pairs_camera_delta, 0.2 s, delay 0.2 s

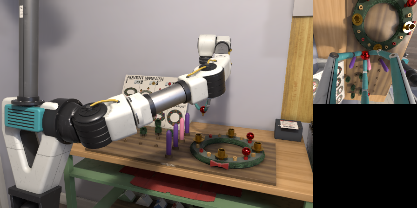R 217 18 1264, 0 97 25, -72 17 -68, 25, tips 0 -18 198, 17 10 199, -16 10 199. Base. Camera 1371, -1 -97 -25

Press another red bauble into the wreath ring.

position x=+40 y=+77 z=+20 rotation rx=+0.2 ry=+0.2 rz=-0.6 grip=-15 thumb thumb_x=+0 thumb_y=+16 thumb_z=-5 index index_x=-23 index_y=-14 index_z=-9 middle middle_x=+23 middle_y=-12 middle_z=-9
